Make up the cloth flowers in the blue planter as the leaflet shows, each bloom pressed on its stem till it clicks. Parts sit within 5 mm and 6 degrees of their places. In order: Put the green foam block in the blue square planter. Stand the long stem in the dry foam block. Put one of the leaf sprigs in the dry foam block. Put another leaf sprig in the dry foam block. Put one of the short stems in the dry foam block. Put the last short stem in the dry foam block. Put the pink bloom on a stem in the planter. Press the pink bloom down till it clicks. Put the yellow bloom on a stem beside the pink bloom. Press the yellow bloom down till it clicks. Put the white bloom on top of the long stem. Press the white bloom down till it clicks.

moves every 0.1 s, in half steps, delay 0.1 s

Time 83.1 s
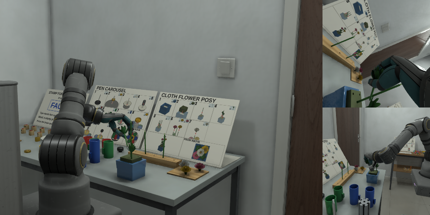C510 R472586599559580486578449537011t513527604i518549604m504551605e443523525

R505474520502464526500
R505472520502460528500
R506472519501456531500
R508470517500456533500
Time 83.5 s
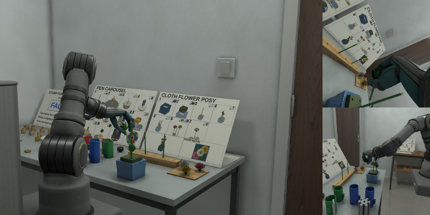C510 R472582602549587496576459551011t513527604i518549604m504551605e446517517

R509470516498456534500
R511468515496456534500
R512468513494456535500
R514466512493456534500
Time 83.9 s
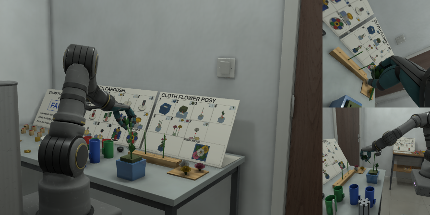C510 R473579605533594504568473569011t513527604i518549604m504551605e448513509

R516464512493458534500
R516462515491458532500
R518462514490460531500
R516462512490460531500t499502501i500498501m500496501
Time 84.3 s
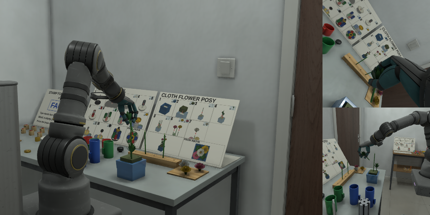C510 R474574607515599504554488583010t513527604i518549604m504551605e452512505

R515468508490466525500
R511474503493472522500t500503500i500497500m500495500
R507484496501474516500t500499500i500499500m500494500
R503494489508472515500t500502499i500498499m500499499
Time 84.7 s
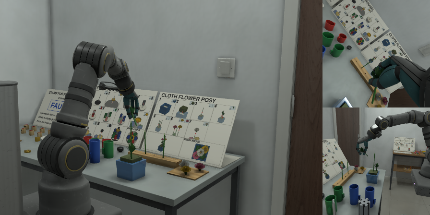C510 R476569608501600501538499592007t512528604i518548606m504545606e457513505

R501504483515466516500t501504499i499497499e531496466
R499510482519462518500
R501514483520458522500
R502514485522456524500
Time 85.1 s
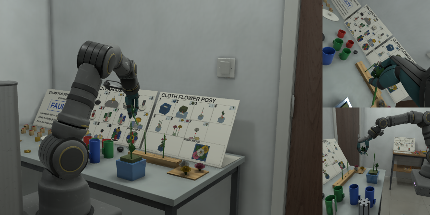C510 R475570606491599508521494598005t513529604i517548605m504546605e463512500

R502512485520456525500
R502510485520454525500
R503508486519454526500
R502510487517454525500
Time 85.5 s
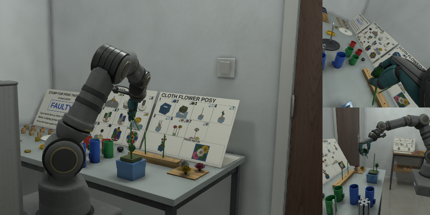C510 R474572604478597514502486599005t513529604i517548605m504546605e476518496

R503510489516454526500
R501512489513454526500
R501512489511454527500t499503499
R501514489510454529500
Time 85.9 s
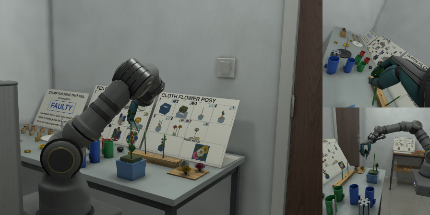C510 R474574602462591514480478595005t513529604i517548605m504546605e489529495

R502516490507452529500
R502516490506452530500
R502516490504452529500
R499518490503454527500
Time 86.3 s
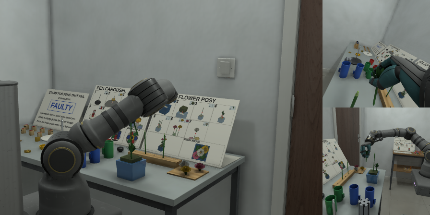C510 R474576601446584506462469587005t512529604i517548605m504546605e496541501

R499518490502456526500
R499520490500460521500
R499528482501472516500
R497538473
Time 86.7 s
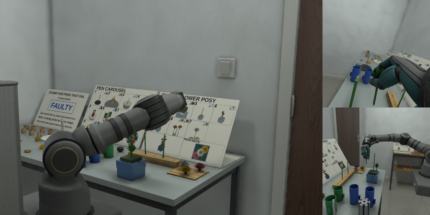C510 R473578599436576493447462576005t511530604i517548605m504546605e497551509

R499544469
R499542469
R500530479499498501500t501502500
hold
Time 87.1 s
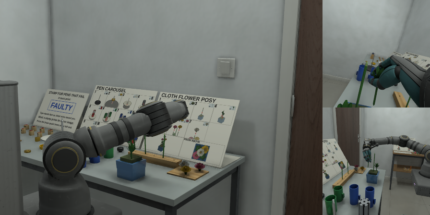C510 R473584594434575490445461574005t512530604i517548605m504546605e499553506

R500506494
hold
hold
hold
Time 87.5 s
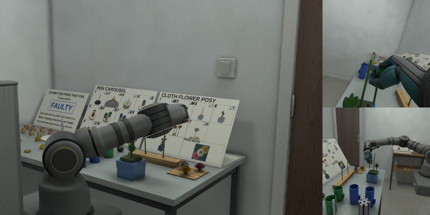C510 R473586593434574489445461574005t512529604i517548605m504546605e499554506

hold
R499502499501498504500
R499506499502496509500
R496510496502490514500
R497512494502488520500
R495512494502486520500
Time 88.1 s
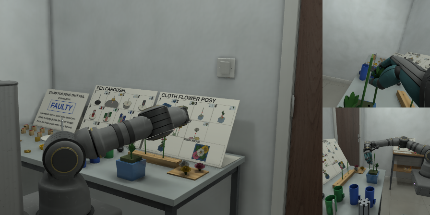C510 R472587593430571488444457571005t512529604i517548605m504546605e500557507

R497510494502490517500
R497506497502492511500
R497502497501496507500
R499500499
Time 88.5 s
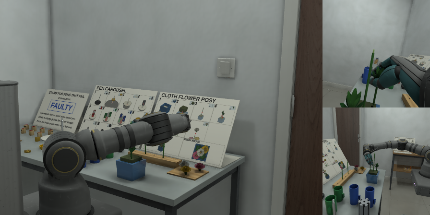C510 R471588592426565485444452568005t512529604i517548605m504546605e500561509

hold
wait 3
R500502500
R500504500
R500508500
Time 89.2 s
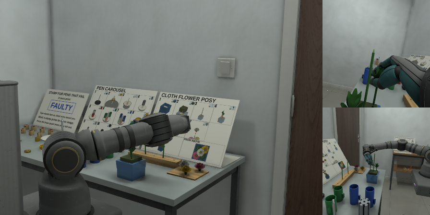C510 R471588592425565485445452568005t512529604i517548605m504546605e500561510

R501510499
R501510499
R501512499
hold
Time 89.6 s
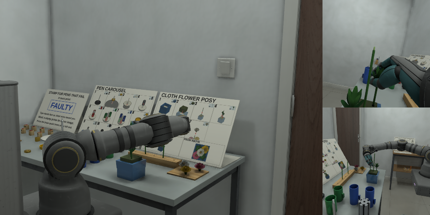C510 R471590592425564485445452568005t512529604i517548605m504546605e500562510

hold
R500502500
hold
hold
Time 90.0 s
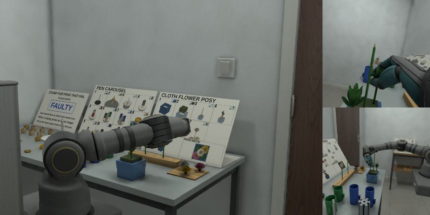C510 R471591592425565485445452568005t512529604i517548605m504546605e500563510

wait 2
R500508500
R500518500
R500528500
R501534499
R501534499
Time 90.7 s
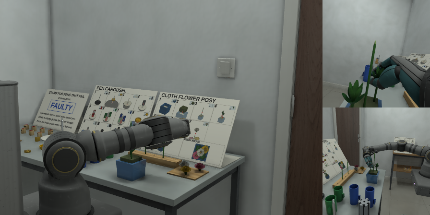C510 R471594592425565485445452568005t512529604i517548605m504546605e500564510

R501530499
R499520499
hold
hold
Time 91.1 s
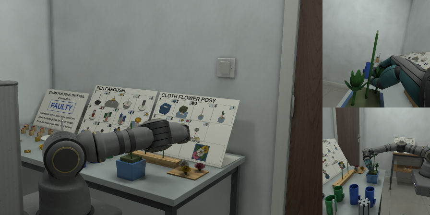C510 R471598592425564485445452568005t512529604i517548605m504546605e500566510

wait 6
R500500500
hold
hold
Rt500499500i500501500m500501500
hold
Ri500502501m500502501
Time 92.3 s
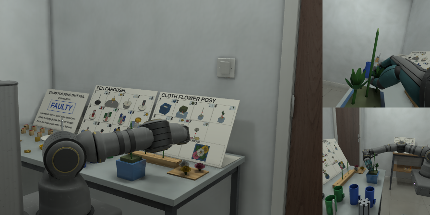C510 R471598592425565485445452568006t512528604i517549605m504546605e500566510

Rt500499500i500502501m500502501
Rt500499500i500502501m500502501
Rt500498500i500502501m500502501
Ri500502501m500502501
Ri500502500m500502501
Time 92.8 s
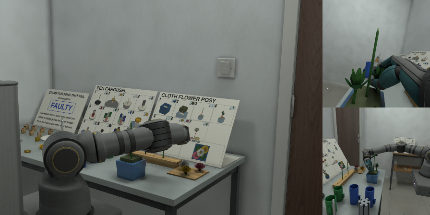C510 R471598592425565485445452568011t512527604i517552607m504549606e500566510

Ri499503500m500502501
Rm500502501
Rm500502501
Ri500502500m500502501
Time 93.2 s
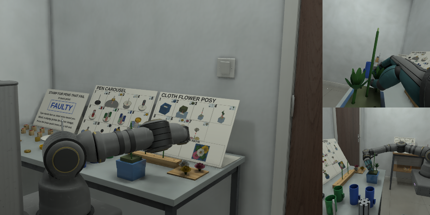C510 R471598592425565485445452568016t512526604i517556607m504553608e500566510

Ri501502500m500502501
Ri501502500m500502501
Ri501519500m500519503
Ri501519500m500519503
Ri501519499m500520502
Ri501519496m500520499
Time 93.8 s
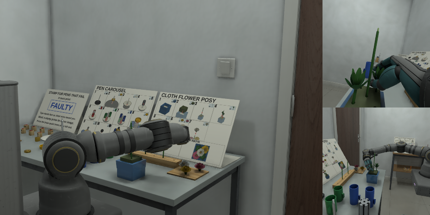C510 R471598592425565485445452568033t512526604i518574607m504570611e500566510

Ri501518495m500519498
Ri501516494m500516496
Ri501514493m500514495
Ri501513493m500513494
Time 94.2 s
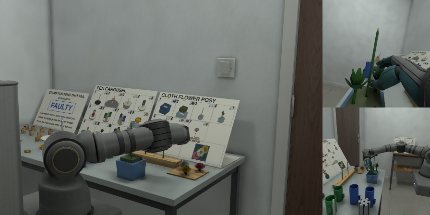C510 R471598592425565485445452568055t512526604i519595602m503592609e500566510

Rm500514493
Ri500505497m500512493
Rm500508496
R503500500
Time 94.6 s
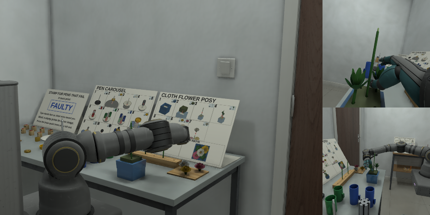C510 R471598592425565485445452568069t512526604i520606595m503609600e500566510

R511498498
R524498497
R536496495
R544496495
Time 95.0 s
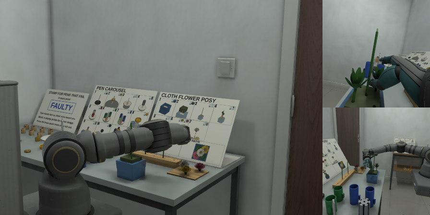C510 R473598592425565485445452568070t512526604i520606595m503611600e500567511

R548494494
R546490494
R536472495
R523456495
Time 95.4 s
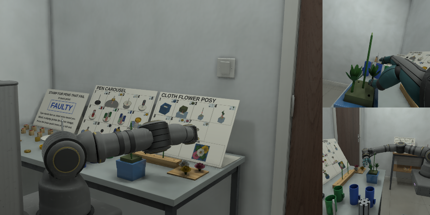C510 R480597591425565485445452568070t512526604i520606595m503611600e499567513

R511446498
R504450499
R503464500
hold
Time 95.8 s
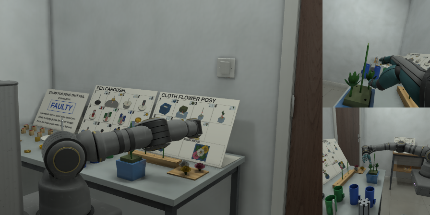C510 R482590591425565485445452568070t512526604i520606595m503611600e499564513

hold
hold
hold
hold
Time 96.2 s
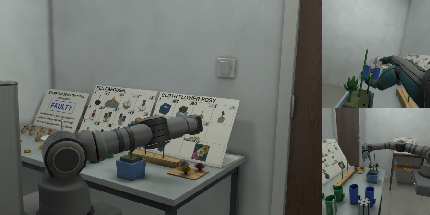C510 R482589591425565485445452568070t512526604i520606595m503611600e498564513

Rt500498500i500499500m500498500
Rt500491502i498495503m500482505
Rt500480502i495490506m500446499
Rt501470500i494487507m501436477
Rt501475498i495488506m502450461
Rt501483497m502478466
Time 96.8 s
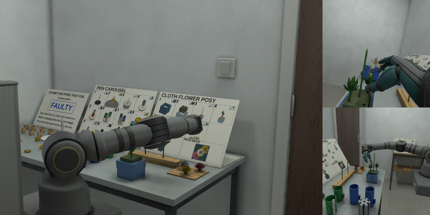C510 R482589591425565485445452568057t512502606i514595602m504548589e498564513

Rm501494483
Rt500496499m500499493
hold
hold
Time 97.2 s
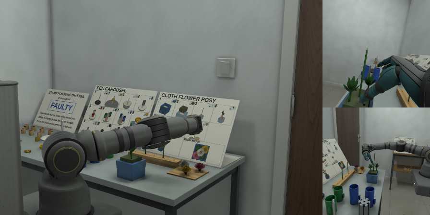C510 R482589591425565485445452568061t512490603i513590604m505537563e498564513

hold
R500486500501502499500t500506501i500489502
R503472503500504497500t500511501i500484502
R508458509502512490500t500512501i500485501
R516454518502522485500i500489500e507466475
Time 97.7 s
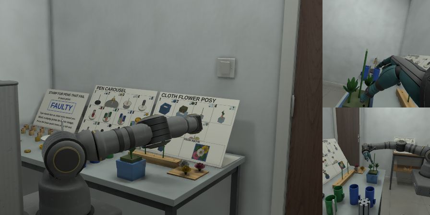C510 R482586591426565486445452568048t512496604i513577606m505537562e499562512

R523456528505530479500t500506499i500489500
R529464538504536475500t500504499i500489500
R533474543505538473500t500508500i500488500
R535484547506540471500t500509500i500487500
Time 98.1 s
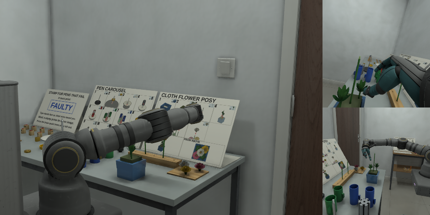C510 R486581596432573497451457575032t512506605i513563606m505537562e499556508

R535492547504540469500t500509500i500487500
R535496547503540468500t500509499i500493499
R533500545501538469500t500511499i501495499
R532504544501538469500t500512500
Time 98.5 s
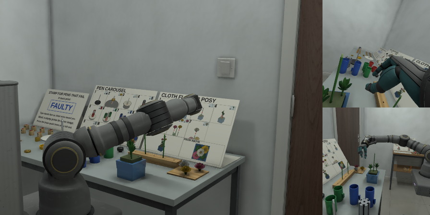C510 R491580604445583512461462584014t513517605i513550605m505537562e498550506

R531506542500536470500t500511500
R528506540500534473500t500502499i500497499
R523504534498528477500t501512496i502485495m500500498
R517502525499520482500t500504500i500500501m501500500
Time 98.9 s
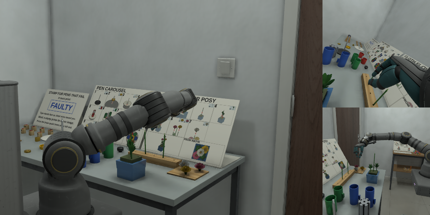C510 R497581611463591521473468591000t513529603i514543604m505537562e496545506

Rt501510498i501495498m500500499
R505500506500506494500t500497501i499506502m500500501
Rt500498501
hold
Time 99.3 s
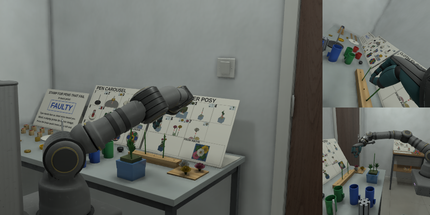C510 R498581613468592522476470592000t513532604i514545605m505537562e495543506

hold
Ri500501500
R500500500t499494500m500495502
Rm500499506
Rm499501508
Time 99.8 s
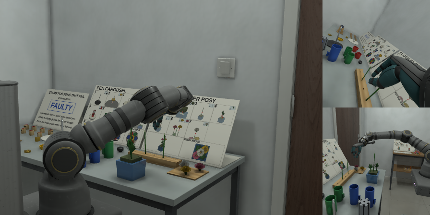C510 R498581613469592522476469592002t512526604i514548605m505534565e495543506

Rt500498500m499502509
Rm500501507
Rm500500506
Rm500500506
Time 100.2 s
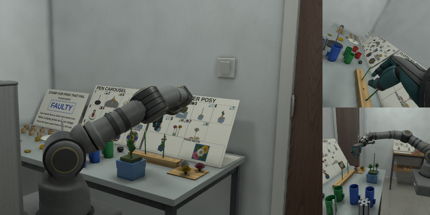C510 R498581613469592522476469592004t512525604i514548605m505535575e495543506

Rm500500506
Rm500500505
Rm500500505
Rm500500505
Rm500501505
Rm500501506
